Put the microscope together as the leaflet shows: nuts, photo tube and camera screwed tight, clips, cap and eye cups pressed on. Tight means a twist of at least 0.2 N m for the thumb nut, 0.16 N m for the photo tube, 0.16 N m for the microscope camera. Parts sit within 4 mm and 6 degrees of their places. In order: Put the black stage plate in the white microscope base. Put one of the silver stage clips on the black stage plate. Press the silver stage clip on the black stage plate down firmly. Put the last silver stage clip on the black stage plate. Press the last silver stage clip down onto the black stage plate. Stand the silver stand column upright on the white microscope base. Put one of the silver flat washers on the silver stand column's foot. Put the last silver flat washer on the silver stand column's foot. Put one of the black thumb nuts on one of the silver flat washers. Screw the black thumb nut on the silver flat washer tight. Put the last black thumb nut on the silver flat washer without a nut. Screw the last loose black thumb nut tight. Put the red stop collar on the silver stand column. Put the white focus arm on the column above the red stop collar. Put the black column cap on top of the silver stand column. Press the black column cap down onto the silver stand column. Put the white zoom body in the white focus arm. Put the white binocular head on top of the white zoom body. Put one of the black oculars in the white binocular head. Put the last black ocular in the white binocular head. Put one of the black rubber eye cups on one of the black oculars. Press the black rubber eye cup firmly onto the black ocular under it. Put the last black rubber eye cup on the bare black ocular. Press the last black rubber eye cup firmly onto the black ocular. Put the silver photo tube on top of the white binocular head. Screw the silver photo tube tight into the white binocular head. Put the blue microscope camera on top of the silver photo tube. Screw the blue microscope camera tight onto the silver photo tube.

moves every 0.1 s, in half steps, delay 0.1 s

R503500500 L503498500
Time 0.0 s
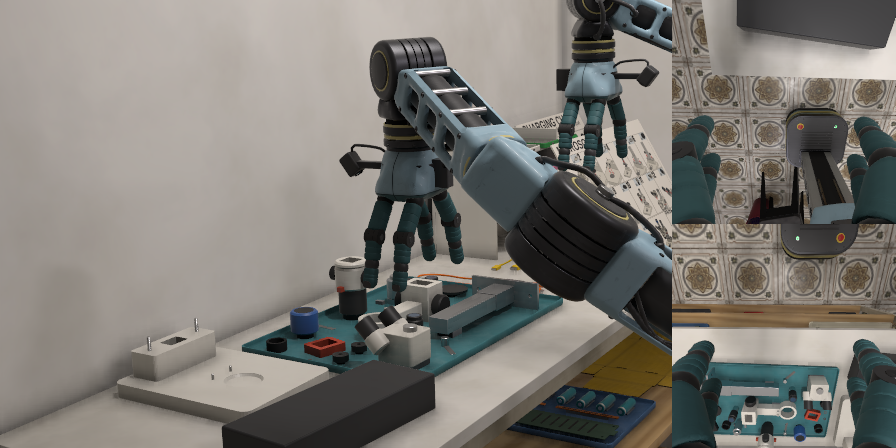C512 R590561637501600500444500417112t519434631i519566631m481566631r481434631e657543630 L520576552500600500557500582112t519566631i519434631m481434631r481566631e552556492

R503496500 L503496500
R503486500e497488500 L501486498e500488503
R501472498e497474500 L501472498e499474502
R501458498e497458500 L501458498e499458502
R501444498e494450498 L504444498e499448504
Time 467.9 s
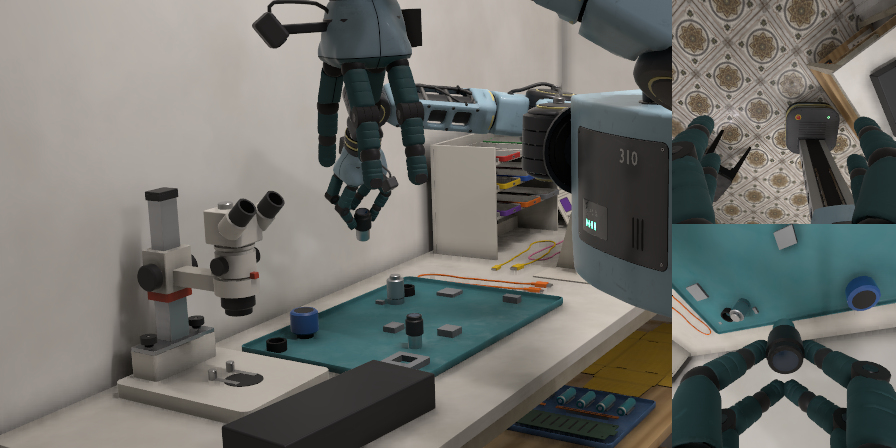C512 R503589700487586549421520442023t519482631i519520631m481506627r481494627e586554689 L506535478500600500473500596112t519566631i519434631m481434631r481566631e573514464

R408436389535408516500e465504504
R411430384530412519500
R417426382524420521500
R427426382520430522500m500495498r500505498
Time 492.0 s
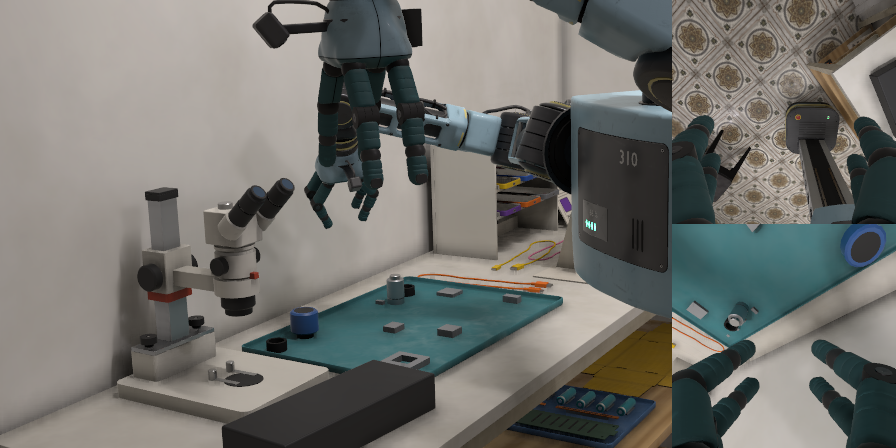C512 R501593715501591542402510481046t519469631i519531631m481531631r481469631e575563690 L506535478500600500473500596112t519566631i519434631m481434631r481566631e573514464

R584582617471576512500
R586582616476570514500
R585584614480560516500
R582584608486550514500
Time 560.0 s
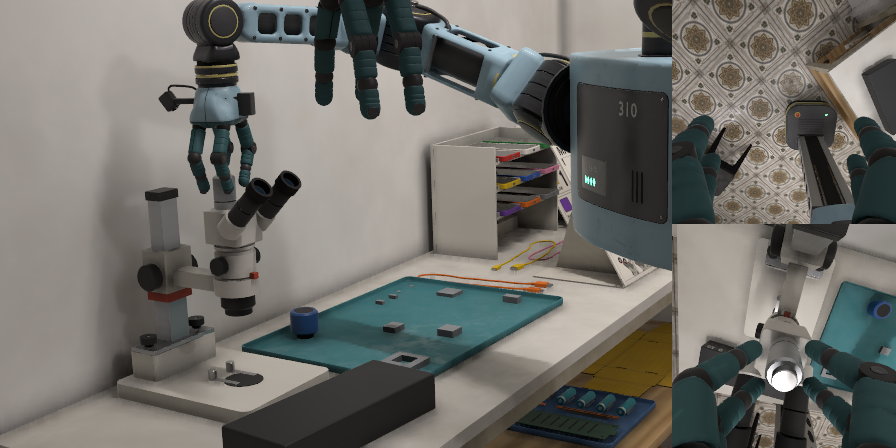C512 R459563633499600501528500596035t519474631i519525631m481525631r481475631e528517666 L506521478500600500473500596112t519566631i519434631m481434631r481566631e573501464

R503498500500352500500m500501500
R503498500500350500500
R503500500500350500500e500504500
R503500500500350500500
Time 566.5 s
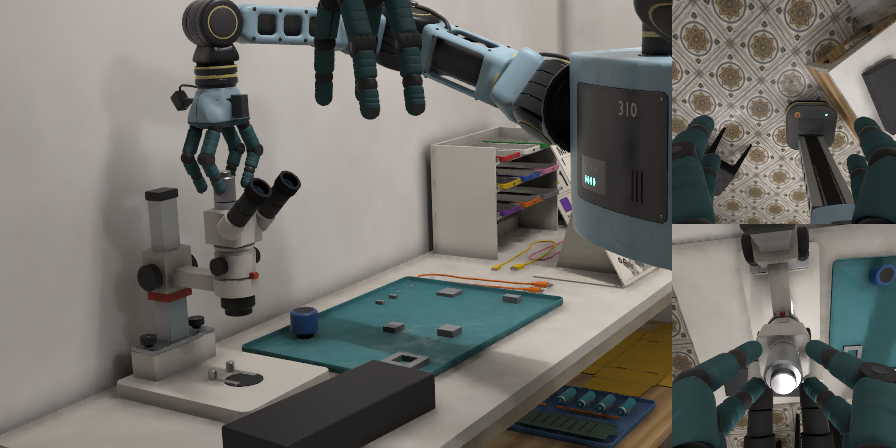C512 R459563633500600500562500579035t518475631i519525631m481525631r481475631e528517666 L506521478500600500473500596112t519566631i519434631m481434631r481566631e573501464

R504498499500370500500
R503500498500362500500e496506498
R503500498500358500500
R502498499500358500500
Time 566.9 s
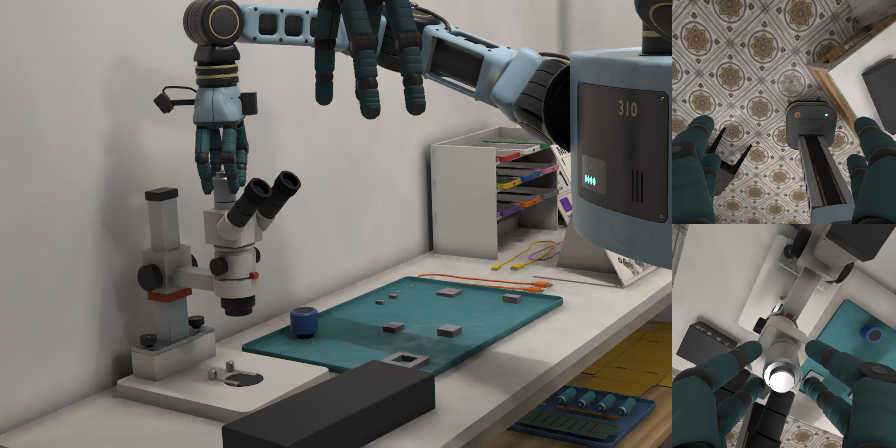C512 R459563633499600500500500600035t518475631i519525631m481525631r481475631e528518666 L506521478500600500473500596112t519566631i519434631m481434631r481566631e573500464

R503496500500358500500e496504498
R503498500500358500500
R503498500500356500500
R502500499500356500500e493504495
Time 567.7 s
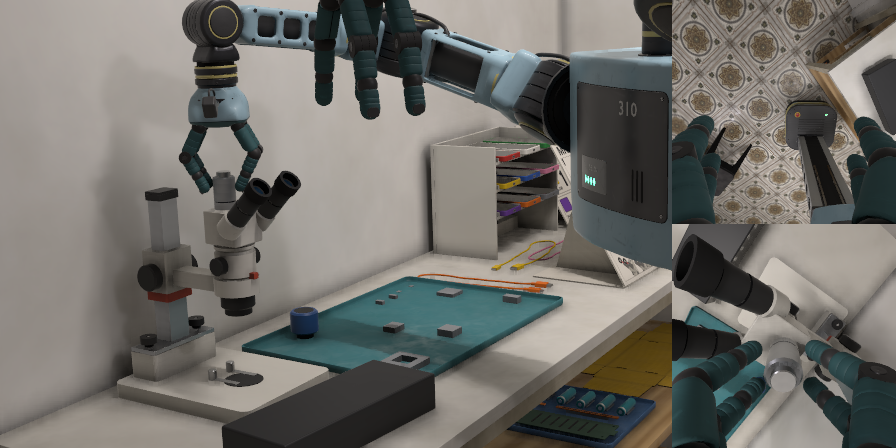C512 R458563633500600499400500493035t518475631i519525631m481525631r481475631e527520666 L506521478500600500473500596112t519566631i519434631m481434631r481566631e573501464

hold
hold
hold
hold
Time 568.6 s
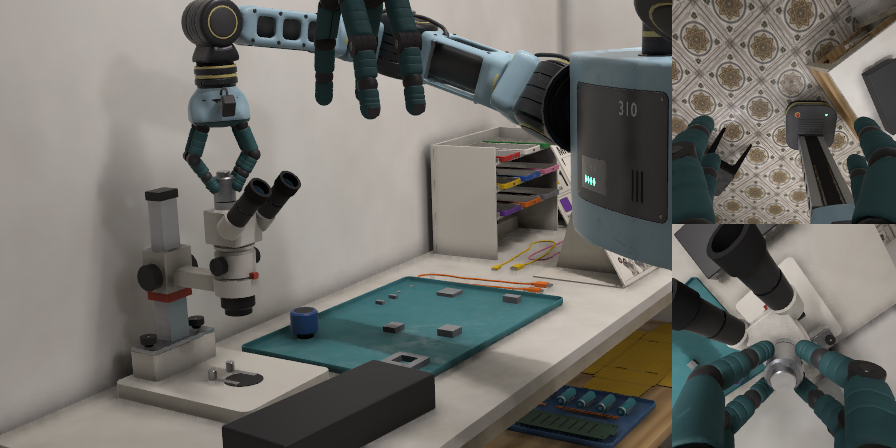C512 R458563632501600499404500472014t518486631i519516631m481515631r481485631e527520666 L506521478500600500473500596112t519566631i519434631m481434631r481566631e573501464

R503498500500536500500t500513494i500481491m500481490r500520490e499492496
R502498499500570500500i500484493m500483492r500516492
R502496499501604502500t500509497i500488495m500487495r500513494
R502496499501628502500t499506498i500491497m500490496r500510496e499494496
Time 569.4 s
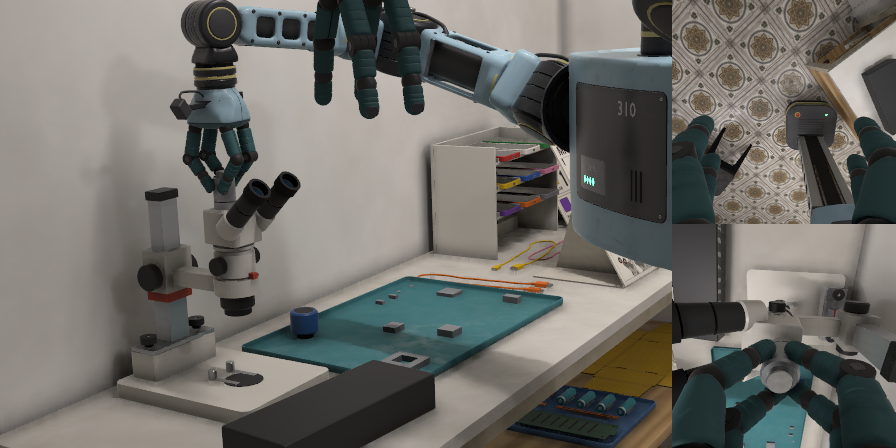C512 R458563633500600499420500560006t520486631i519507629m481509629r481498627e527519666 L506521479500600500473500596112t519566631i519434631m481434631r481566631e573501464

R505496496501644502500t499512496i500493497r500500499e498490494
R506496498503646500500i500495498m500488495r500498501
R504498499503646500500t498512496i500496498m500489496r500496502
R503500500502644499500t498510496i500497498m500490496r500494504e498490491
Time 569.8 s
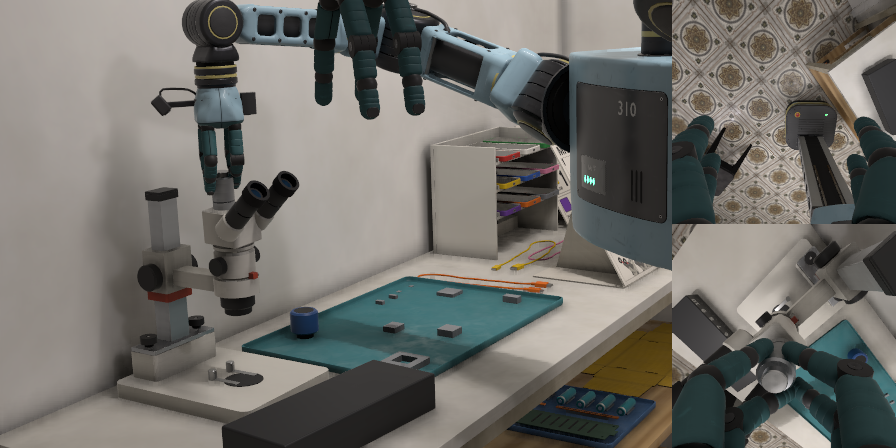C512 R459563633499600499489501599005t520485632i519506629m481512631r481503623e528518666 L506521478500600500473500596112t519566631i519434631m481434631r481566631e573500464

R502502499500636500500t498509497i500499500m500491497r500492505
R502502499502598499500i500501501m500491497r500490506
R502502499502554499500t499506498i500502501m500492497
Ri500503501m500493497r500489506
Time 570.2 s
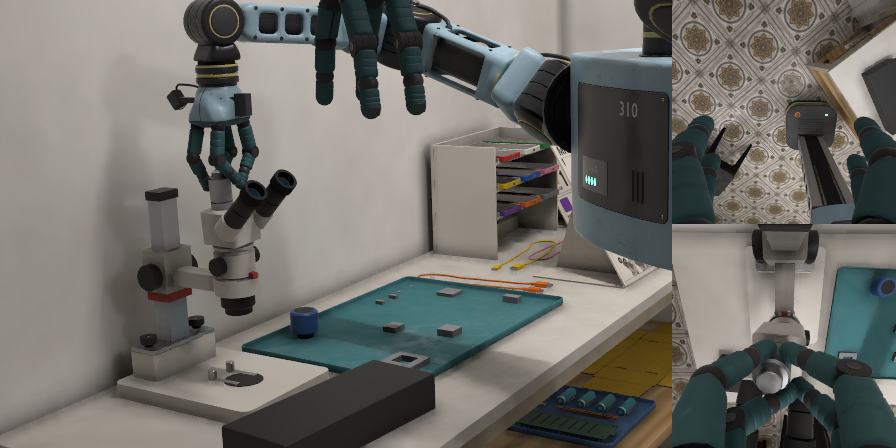C512 R459563633499600500560501580003t519486631i519504628m481513631r481505623e528517666 L506521478500600500473500596112t519566631i519434631m481434631r481566631e573501464

Rt499507498i500504502m500494498r500487507
Rt499507498
Rt499508498i500501501
R502504499502508499500i500501500
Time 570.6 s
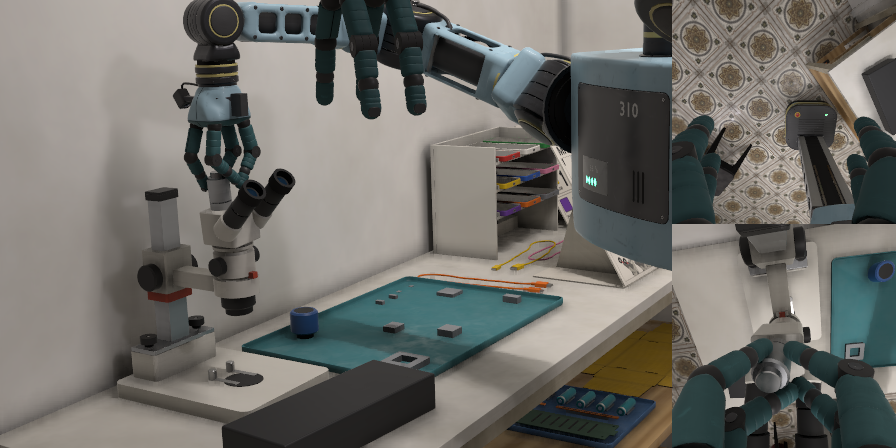C512 R459562633499600500567501574009t520483632i519508630m481514632r481505623e528516665 L506521478500600500473500596112t519566631i519434631m481434631r481566631e573501464

R502504499502518499500t499508498m500494498
R502506499502526499500t498507498i500502500m500495498r500486507
R502508493500528497500e503470485
R502506499499526498500i500502501m500496499r500486507e510446477
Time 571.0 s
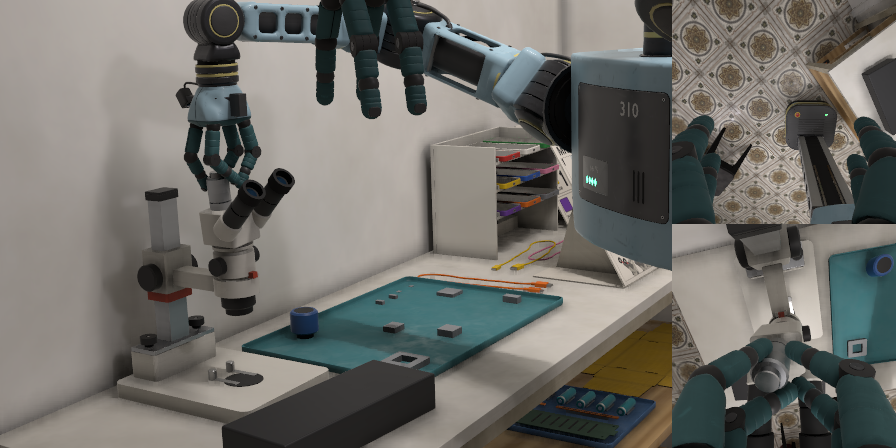C512 R459562633499600501573500569008t520485632i519509630m481514632r481503624e528516665 L506521478500600500473500596112t519566631i519434631m481434631r481566631e573501464

R501506502500518500500
hold
R500506503502504499500t499506498r500486507
hold
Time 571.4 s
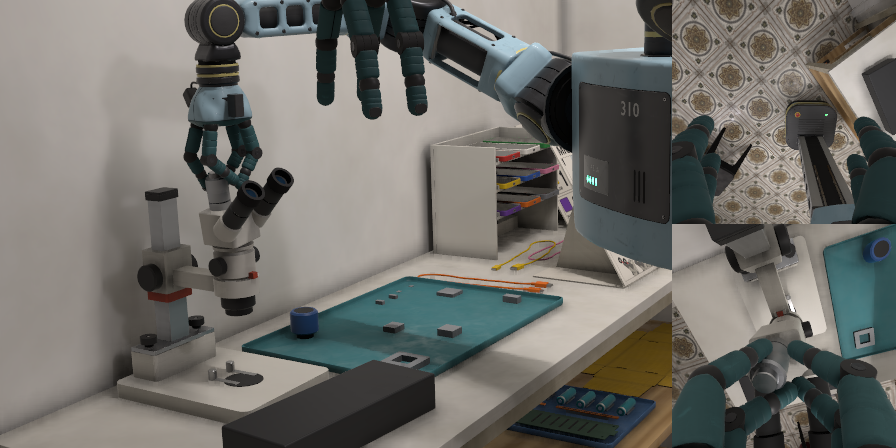C512 R459562632499600500580501560012t520483632i519511630m481514632r481504624e530510663 L506521478500600500473500596112t519566631i519434631m481434631r481566631e573501464

hold
hold
Rt499506498i500501500m500497498r500485507
Rt499501498i500506500m500503499r500479507
Rt499495498i500512500m500509499r500473507
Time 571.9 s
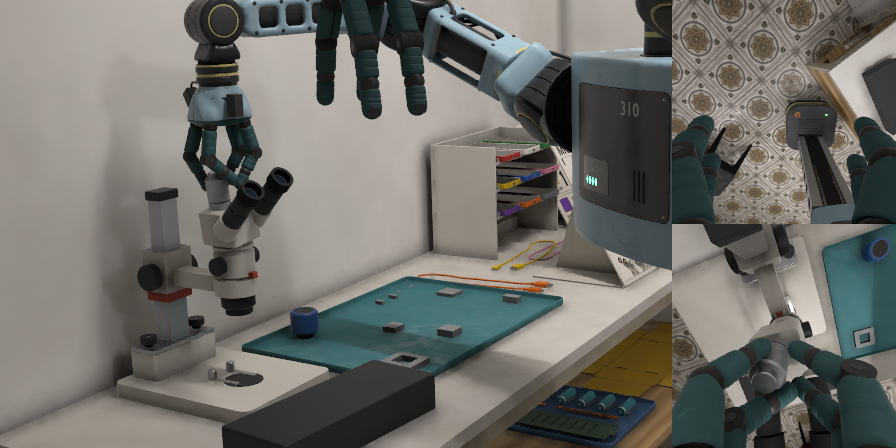C512 R459562632499600500580501559013t520482632i519511631m481514632r481504624e530509663 L506521478500600500473500596112t519566631i519434631m481434631r481566631e573501464

Rt499493499i500513501m500510500r500472508
Rm500508500r500470508
Rt498499499i500505500r500469507
Rt498502499r500469506
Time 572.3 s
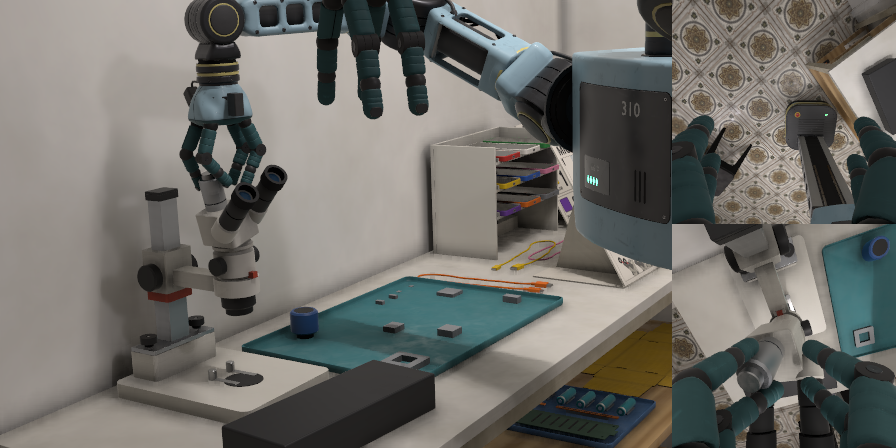C512 R460562632499600500580501559037t520471632i519524631m481524631r481490626e529509663 L507521478500600500473500596112t519566631i519434631m481434631r481566631e573501464

Rt498506499r500469505
Rt498503499i500498500m500498500r500479505
Rt498509497i500490497m500490497r500496502
Rt498516496i500481494m500481494r500507499
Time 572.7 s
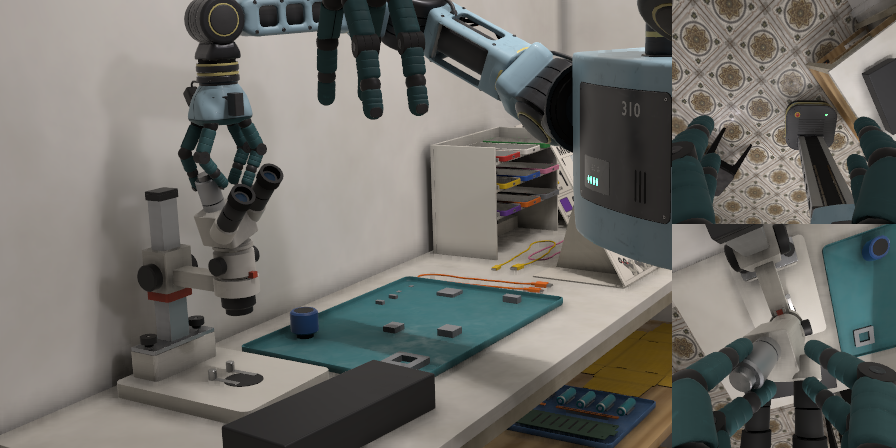C512 R460562632499600500580501560042t520466632i519524631m481524631r481485627e529509663 L507521478500600500473500596112t519566631i519434631m481434631r481566631e573501464

Rt498523494i500474489m500474489r500516494
Rt498519495i500483493m500483492r500509497
Rt499511498i500498500m500497499r500495504
Rt499505499i500510505m500501500r500487507
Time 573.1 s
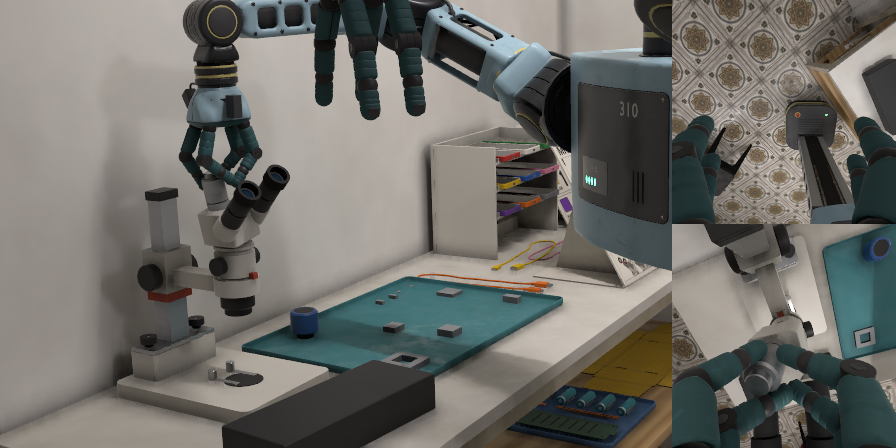C512 R459563632499600500580500559005t520480629i519501623m481510627r481501621e529509663 L506521478500600500473500596112t519566631i519434631m481434631r481566631e573501464

Rt499502500i500514506m500504501r500483508
Rt500490500i500504504m500508503r500500503
Rt500478500i500515504m500515503r500507500
Rt500476500i500514503m500514503r500507500
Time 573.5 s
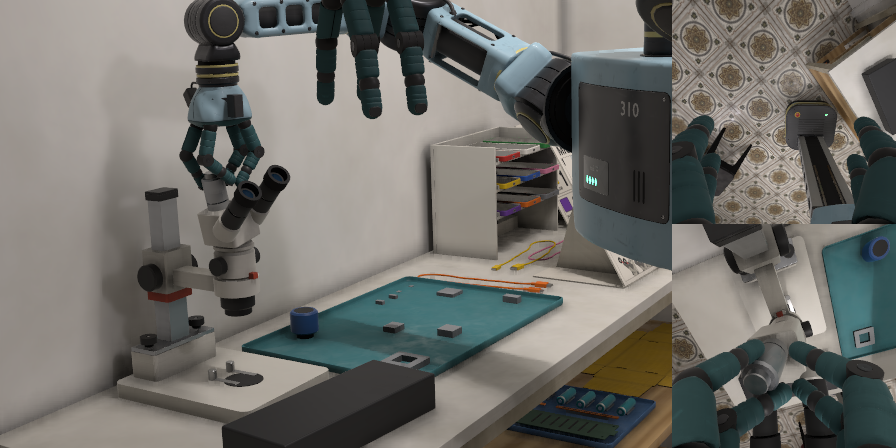C512 R459563632499600500581500559021t520474630i519512629m481516629r481500622e530509663 L506521478500600500473500596112t519566631i519434631m481434631r481566631e573501464

Rt500476498m500513501r500507500
R501502502t500495500i500512501r500502502
Rt500504500m500504500r500495505
Rt500509501i500506500r500488507
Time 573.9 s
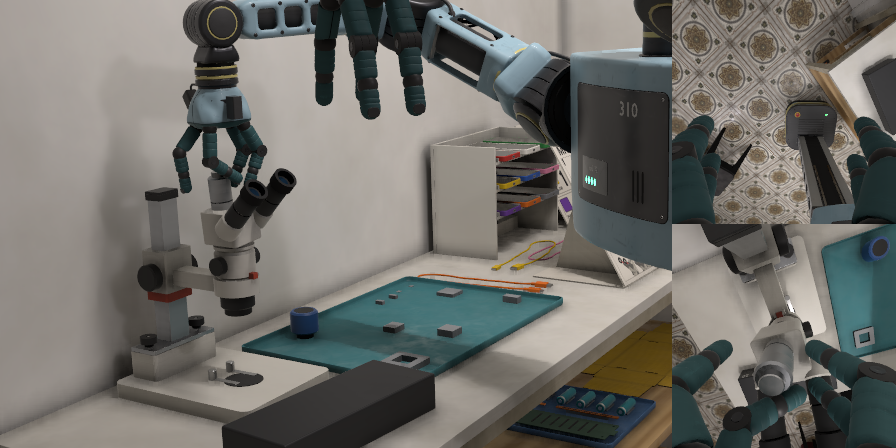C512 R459563632500600501581500559059t520452630i519527631m481530631r481511620e529509663 L506521478500600500473500596112t519566631i519434631m481434631r481566631e573501464

Rr500490504
Rr500492502
Rr500493501
Rt500501500r500492501
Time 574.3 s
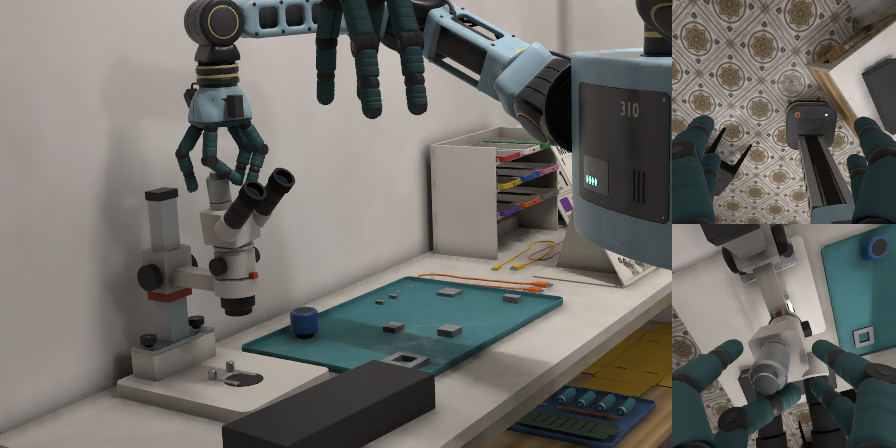C512 R460563632500600501581500559056t520459630i519531631m481531631r481507621e530509663 L506521478500600500473500596112t519566631i519434631m481434631r481566631e573501464

Rr500491503
Rr500488505
Rr500490506
Rr500494505
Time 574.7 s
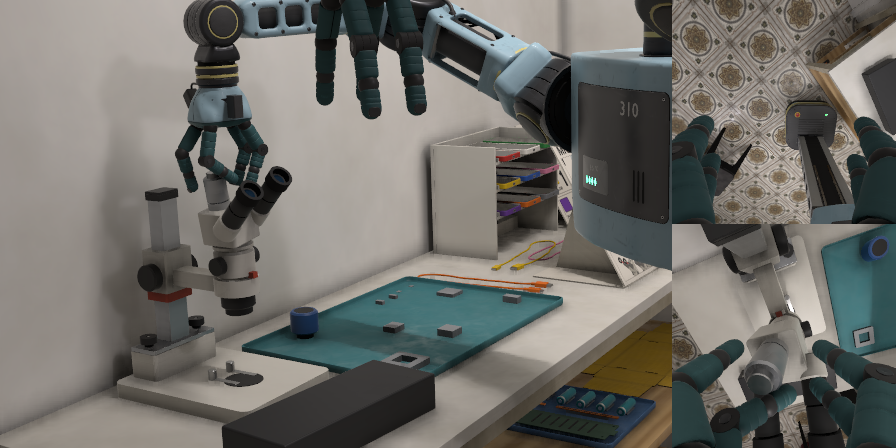C512 R459563632499600500581500559056t520460630i519531631m481531631r481502621e530509663 L506521478500600500473500596112t519566631i519434631m481434631r481566631e573501464

Rr500499503
Rr500504502
Rr500506500
Rr500504501
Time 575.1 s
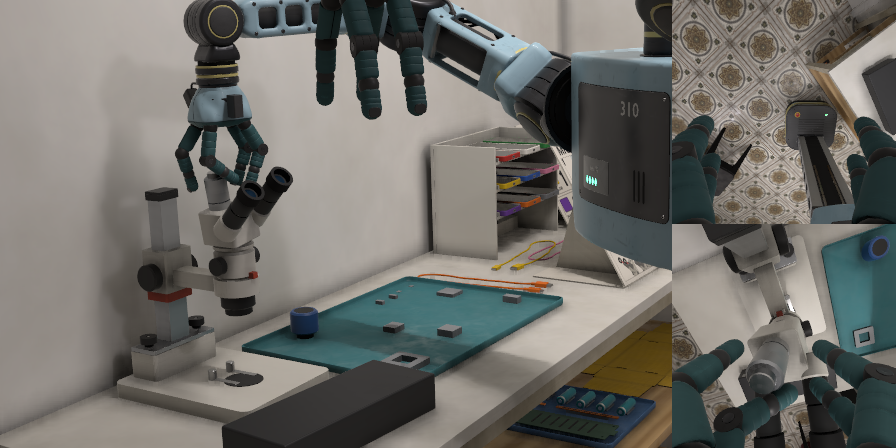C512 R459563632499600500581500559056t520460630i519531631m481531631r481506622e529509663 L506521478500600500473500596112t519566631i519434631m481434631r481566631e573501464

Rr500499503
Rr500491506
Rr500489506
Rr500490504
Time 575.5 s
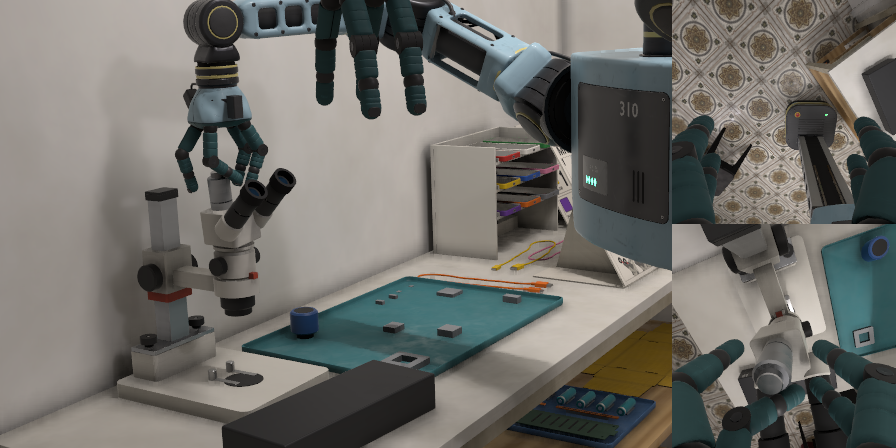C512 R459563632500600501581500559056t520460630i519531631m481531631r481509622e529509663 L506521478500600500473500596112t519566631i519434631m481434631r481566631e573501464

R504502499500496500500r500492502
R507502499500492500500r500493501
R510502500500490500500r500492501
R512502499500488500500r500491503e500512510
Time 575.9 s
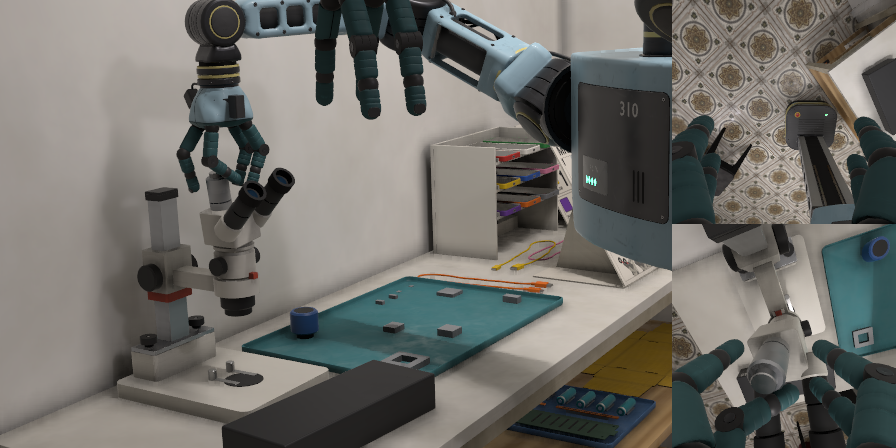C512 R460563632499600500579500561056t520460630i519531631m481531631r481504621e530509663 L506521478500600500473500596112t519566631i519434631m481434631r481566631e573501464

R510500497500488500500r500491504e497516510
R510500497500490500500r500494505e496516508
Rt500499500r500502501
Rt499498501r500506499
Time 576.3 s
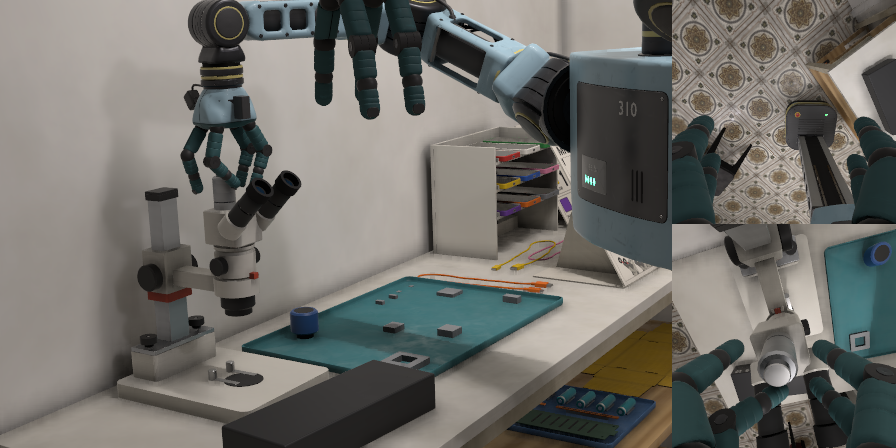C512 R461563632499600500575500566056t520460630i519531631m481531631r481496626e530511665 L506521478500600500473500596112t519566631i519434631m481434631r481566631e573500464

hold
Rr500504498
hold
Rr500502499
hold
Rt500505500i500506500m500506500r500490504
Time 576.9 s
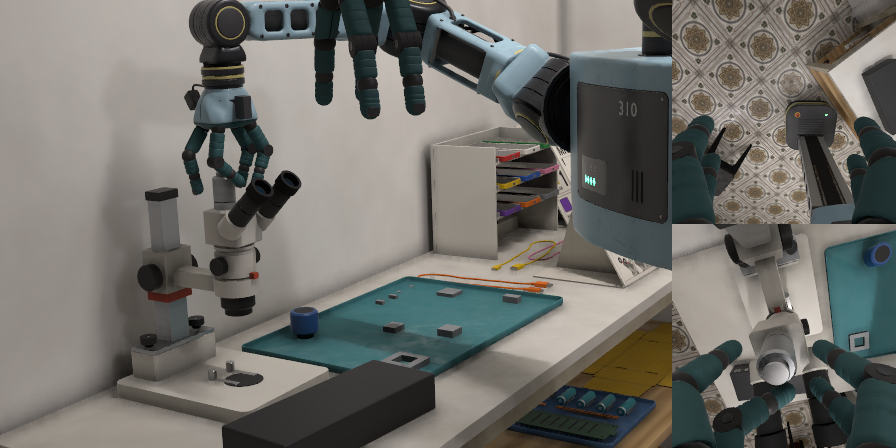C512 R461563632499600500575500566058t519458631i519531631m481531631r481503623e530512665 L506521478500600500473500596112t519566631i519434631m481434631r481566631e573501464

Rt500503500i500508500m500508500r500458508
hold
hold
hold
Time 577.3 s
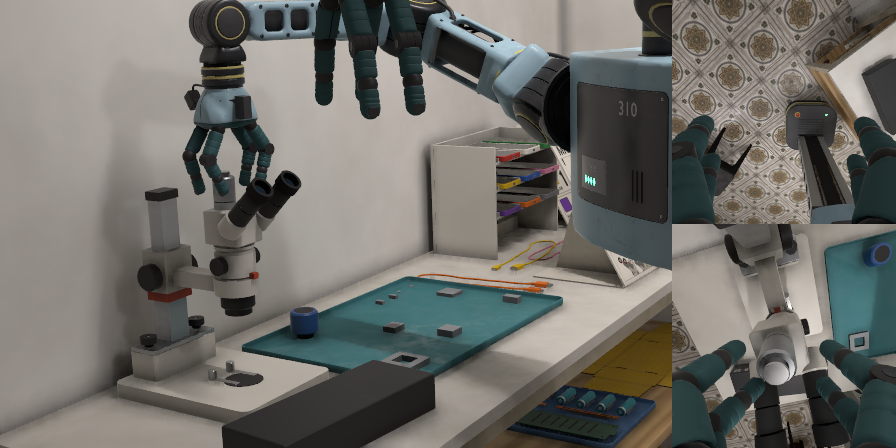C512 R461563632499600500575500566061t519461631i519538631m481538631r481470631e530512665 L506521478500600500473500596112t519566631i519434631m481434631r481566631e573501464

hold
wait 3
R503496500
R503494500
R503476500e495504497
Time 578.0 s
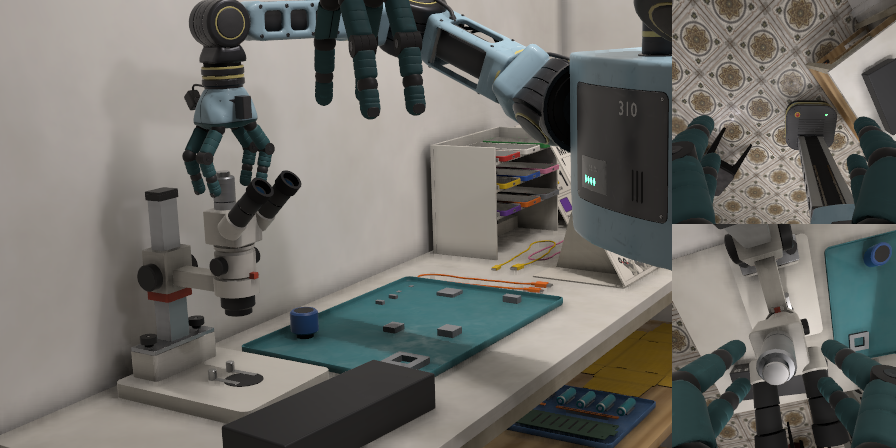C512 R461563632499600500575500566062t519461631i519539631m481538631r481461631e530512665 L506521478500600500473500596112t519566631i519434631m481434631r481566631e573501464

R502456499e494500492
R502442499
R502440499
R504454499
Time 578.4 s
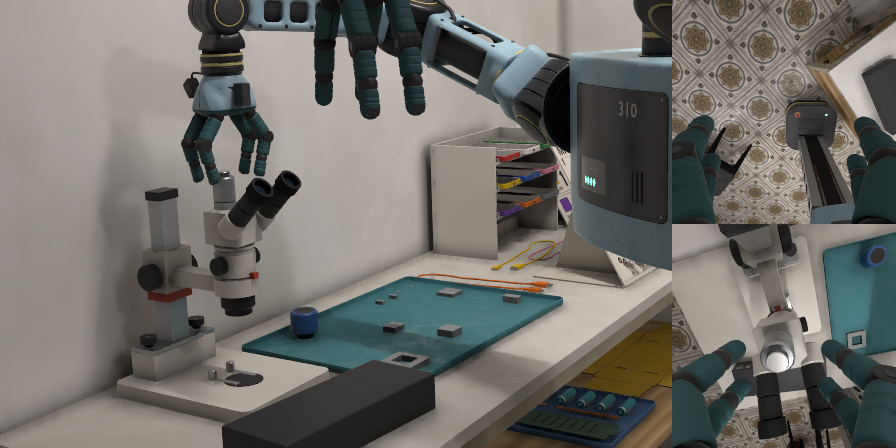C512 R461558632499600500575500566062t519461631i519539631m481539631r481461631e530512665 L506521478500600500473500596112t519566631i519434631m481434631r481566631e573501464

hold
hold
hold
hold
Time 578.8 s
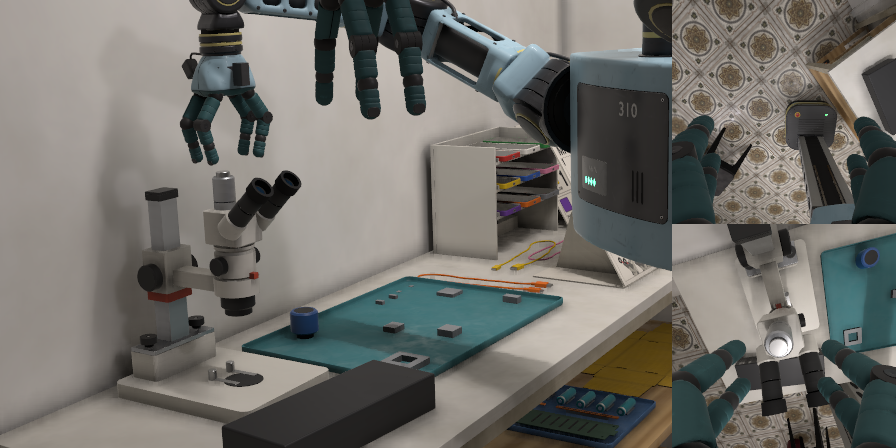C512 R461552632499600500575500566062t519461631i519539631m481539631r481461631e530510664 L506521478500600500473500596112t519566631i519434631m481434631r481566631e573501464

R504490525500488500500t500501500i500498500m500498500r500502500
R507482551500474500500t500508499i500488499m500488499r500512499
R511484583500448500500t500504500i500496500m500497500r500503500
R515496600500424500500t500509499i500487498m500487498r500513498
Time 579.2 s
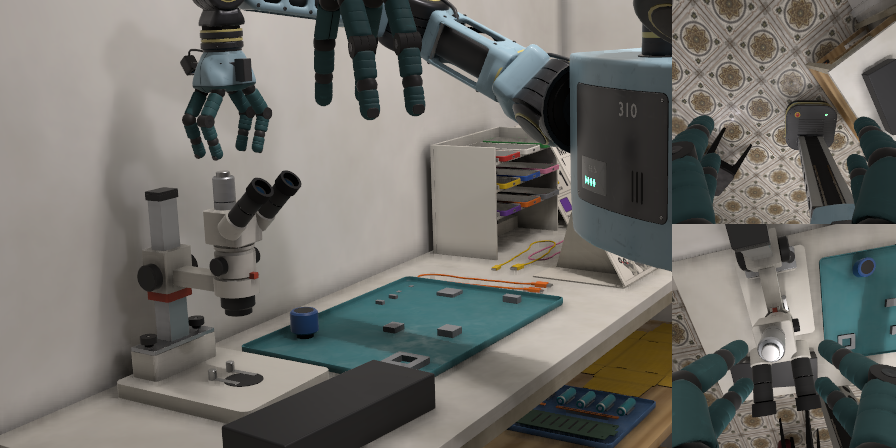C512 R462550637499600500569500572053t519465631i519534631m481533631r481467631e531511665 L506521478500600500473500596112t519566631i519434631m481434631r481566631e573501464

R519514605500404500500t500499500i500503500m500503500r500497500
R519528599502394499500
R520540586503390500500i500506501
R521548575503388500500
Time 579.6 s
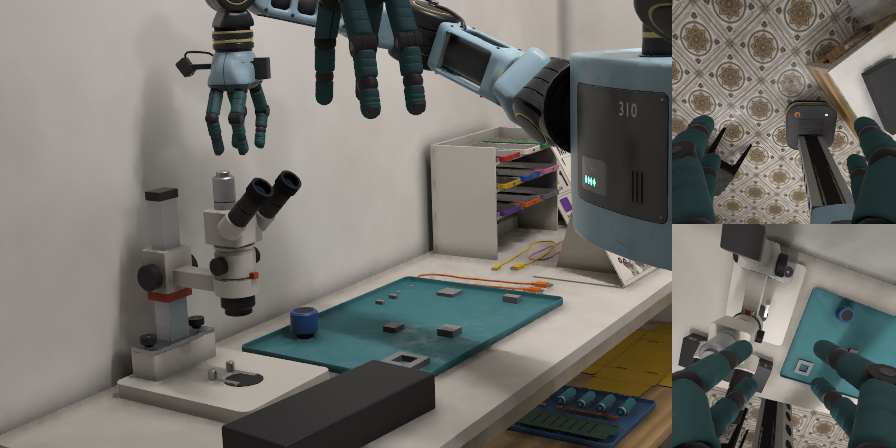C512 R464553654499600499522501598052t519466631i519533631m481533631r481467631e535517672 L506521479500600500473500596112t519566631i519434631m481434631r481566631e573501464

R522554564501388502500
R522558557500388500500
R522560551500388500500
R521562547500388500500
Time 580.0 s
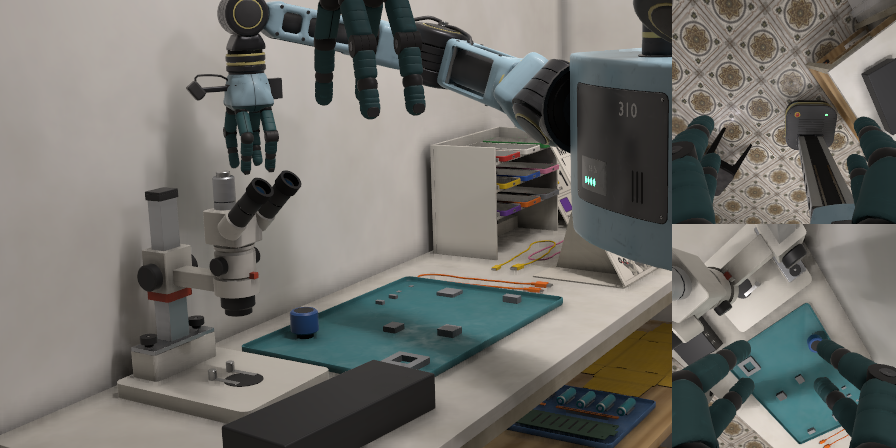C512 R467562665499600499459500591054t519465631i519535631m481535631r481465631e540525679 L506521479500600500473500596112t519566631i519434631m481434631r481566631e573501464

R522564544503388500500
R519564544501390502500
R518564542500390500500
R519566541500388500500
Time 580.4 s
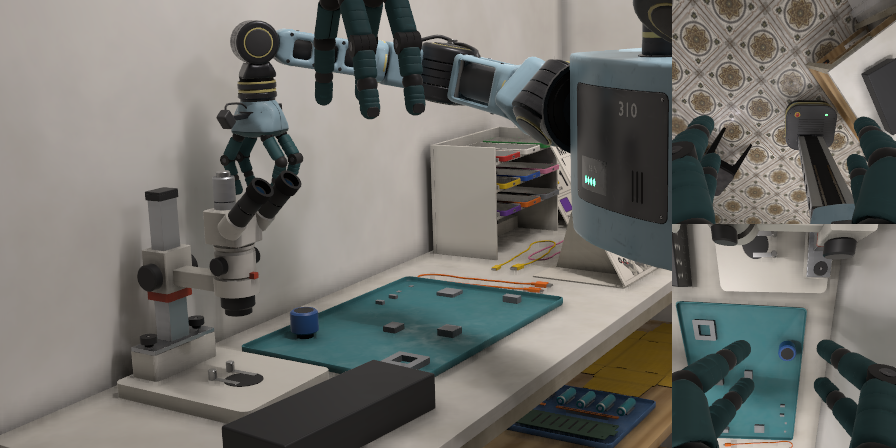C512 R470573672499600499412500548054t519465631i519535631m481535631r481465631e544533682 L506521479500600500473500596112t519566631i519434631m481434631r481566631e573501464

R519566541500388500500
R524568540500388500500
R524568540501388502500
R525570539501388502500
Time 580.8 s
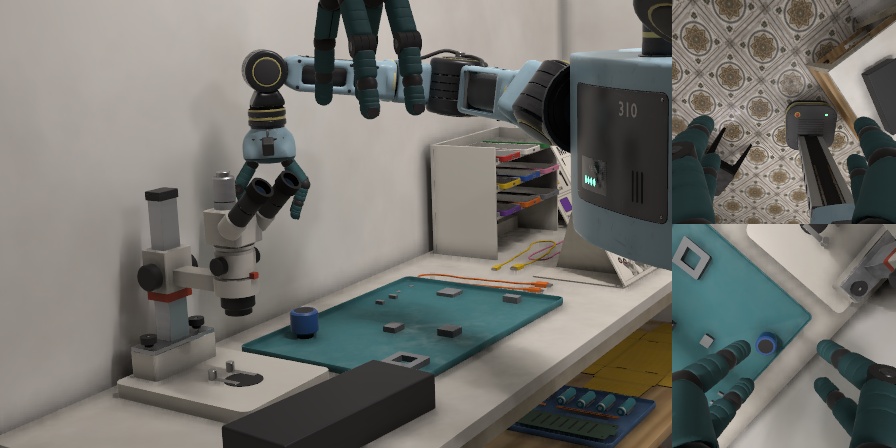C512 R473585679500600499401500485054t519465631i519535631m481535631r481465631e548538685 L506521479500600500473500596112t519566631i519434631m481434631r481566631e573501464

R525574539501388502500
R525578541502390499500
R526586543500390500500
R525592541501390502500
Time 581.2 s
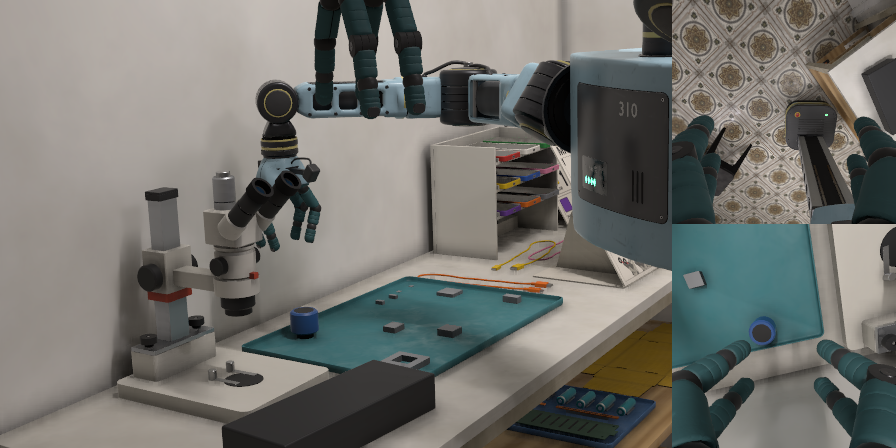C512 R476598686501600499430500429054t519465631i519535631m481535631r481465631e553543687 L506521479500600500473500596112t519566631i519434631m481434631r481566631e573501464

R524602540501398502500
R520604535501412502500
R517594525501440502500
R511574514
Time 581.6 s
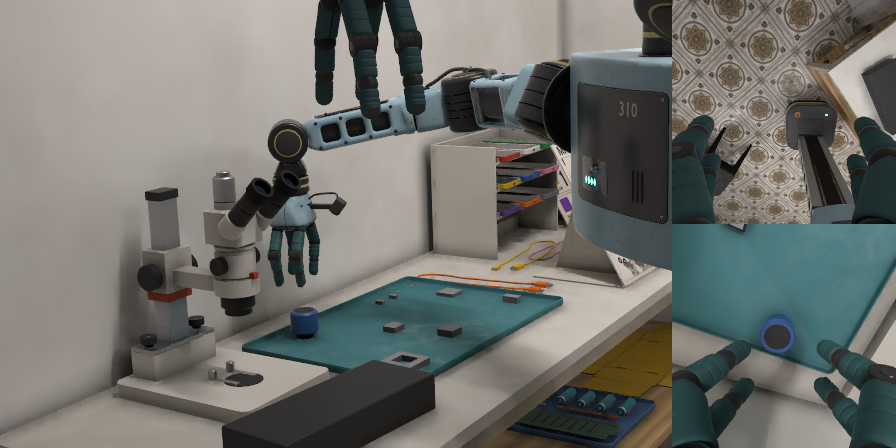C512 R480615692501600499479500402054t519465631i519535631m481535631r481465631e555544687 L506521479500600500473500596112t519566631i519434631m481434631r481566631e573501464

R507546505
hold
hold
R502498499500500500500
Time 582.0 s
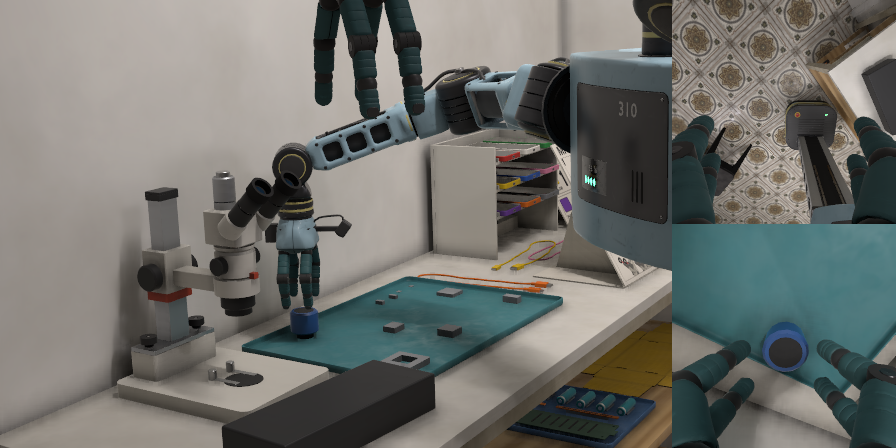C512 R481623694500600500488500401054t519465631i519535631m481535631r481465631e554544687 L506521479500600500473500596112t519566631i519434631m481434631r481566631e573501464

hold
hold
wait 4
R502498496
hold
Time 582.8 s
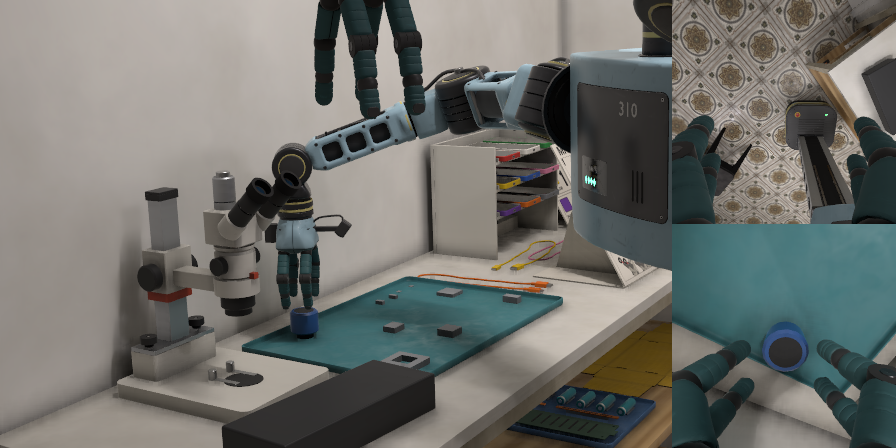C512 R481623694501600500488500401054t519465631i519535631m481535631r481465631e554544687 L506521479500600500473500596112t519566631i519434631m481434631r481566631e573501464

hold
hold
R507520499
R513542500
R512552499
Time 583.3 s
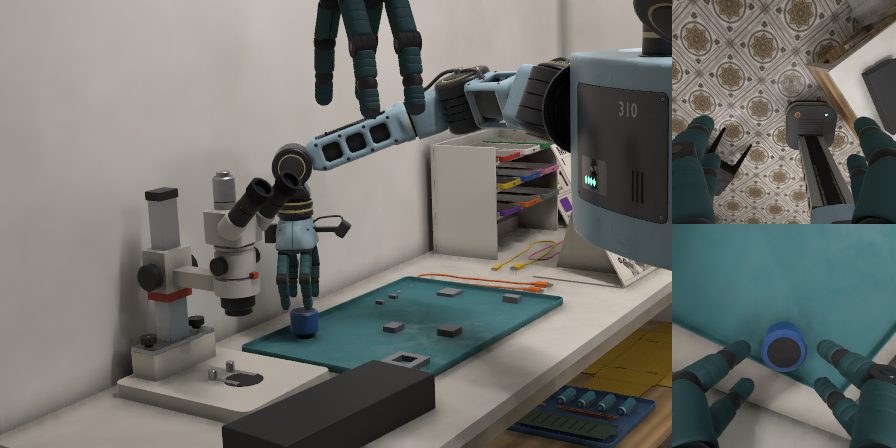C512 R481624693501600500488500401054t519465631i519535631m481535631r481465631e553544687 L506521479500600500473500596112t519566631i519434631m481434631r481566631e573501464

R507544499501500502500
R503528498
hold
hold
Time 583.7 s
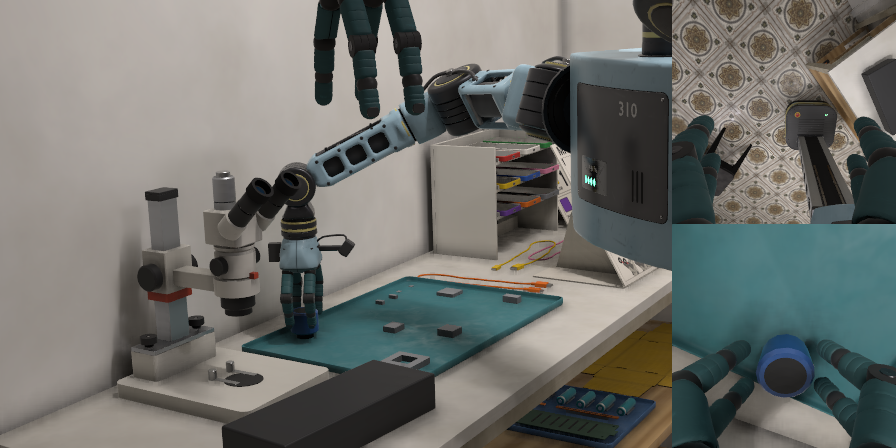C512 R482632693501600500488500401054t519465631i519535631m481535631r481465631e551544686 L506521479500600500473500596112t519566631i519434631m481434631r481566631e573501464

hold
hold
Rt500512500i500488499m500488500r500512500
Ri500488499
Rt500505500i500495500m500496500r500505500
